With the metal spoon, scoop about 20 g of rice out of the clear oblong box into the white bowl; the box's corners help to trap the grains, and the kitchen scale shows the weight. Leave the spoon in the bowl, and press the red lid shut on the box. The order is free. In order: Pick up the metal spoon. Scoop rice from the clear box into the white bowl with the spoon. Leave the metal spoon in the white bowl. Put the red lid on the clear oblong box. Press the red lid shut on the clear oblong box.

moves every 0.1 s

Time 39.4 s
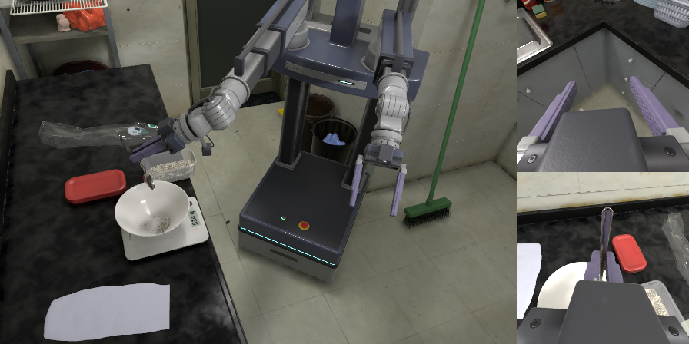C544 R431664433416554496495501600008e492630457 L572666396479557421403499525080e591630470

R494500541500485499500
R492506544501483496500
R489513541502484492500
R486520537504486489500
R485524533505489486500
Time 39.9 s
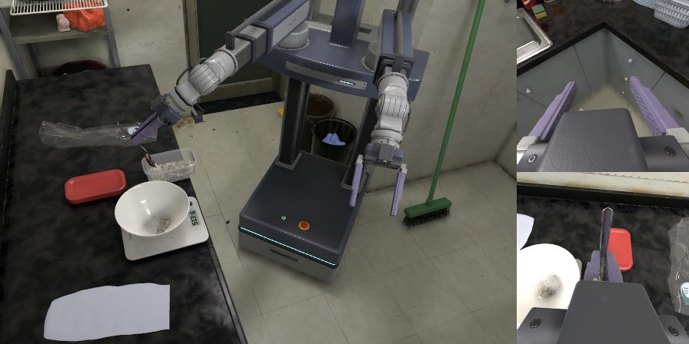C544 R425671455428565476467499595008e484630490 L572666396479557421403499525080e591630470

R485525531505490485500
R486523530505490485500
R489517524505492488500
R493511517504495491500
R497505508
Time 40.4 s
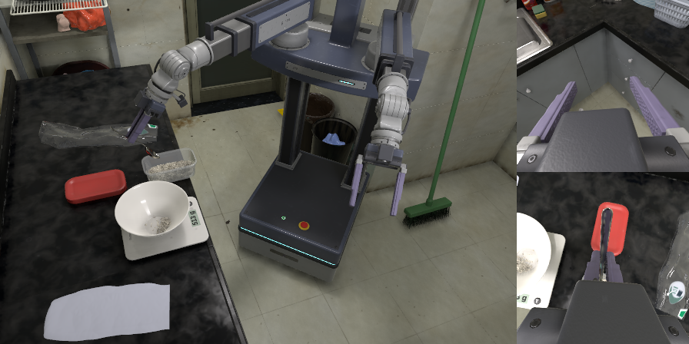C544 R419680467446580473455500589008e468630503 L572666396479557421403499525080e591630470

R499501503
hold
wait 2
R501499500500499500500
R501501500 L500501500
R500507500e500508500 L500508500e500508500
